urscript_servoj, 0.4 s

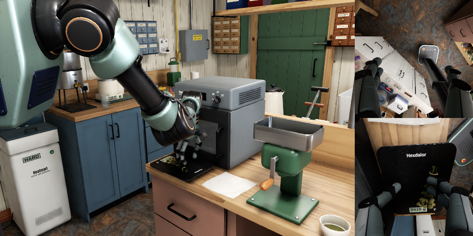R joints 24 26 67 -151 91 35, 535 -425 54, 5 7 -100, -71 71 1, 53, tips 0 -36 145, 12 34 145, -12 34 145. L joints 17 136 133 -44 75 -61, 311 329 480, 0 0 -100, 0 -100 0, 126, tips 0 75 145, 12 -74 147, -12 -74 147. Torso joints 877. Camera -492 -395 519, 96 1 -28, 0 -100 -4
servoj([0.4185, 0.4557, 1.1699, -2.6427, 1.5853, 0.6174]) # right
rq_move(147) # right
set_thumb([0.000, -0.036, 0.145]) # right
set_index([0.012, 0.034, 0.145]) # right
set_middle([-0.012, 0.034, 0.145]) # right
servoj([0.2900, 2.3726, 2.3213, -0.7612, 1.3088, -1.0576]) # left
rq_move(0) # left
set_thumb([0.000, 0.075, 0.145]) # left
set_index([0.012, -0.074, 0.147]) # left
set_middle([-0.012, -0.074, 0.147]) # left
set_torso([0.877])

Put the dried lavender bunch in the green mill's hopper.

servoj([0.3461, 0.4697, 1.3187, -2.6241, 1.6222, 0.7152]) # right
rq_move(142) # right
set_index([0.012, 0.036, 0.148]) # right
set_middle([-0.012, 0.037, 0.148]) # right
servoj([0.3036, 2.3589, 2.3236, -0.7667, 1.3236, -1.0507]) # left
